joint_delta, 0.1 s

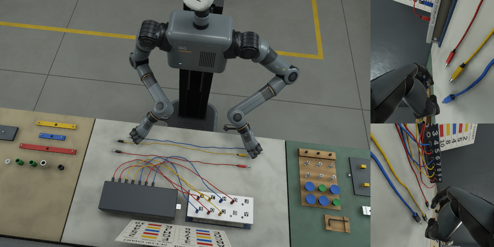R joints -15 24 -36 115 -54 -83 38, 418 -281 49, 6 -72 -69, 97 -11 20, 13, tips 17 26 107, 26 66 109, 6 44 75, -13 40 66. L joints -6 59 -45 123 -27 -90 64, 418 361 52, 3 67 -74, -96 -20 -21, 13, tips 17 -26 108, 26 -67 109, 6 -44 75, -13 -40 66. Torso joints 730. Base. Camera 965 22 1394, -44 -3 -90, -12 99 3

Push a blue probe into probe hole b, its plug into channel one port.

R498493501486493494515500t500500500i500500500m500500499r500500500 L497499475481470494491499t500500500i500500500m500500500r500500500 B500500500
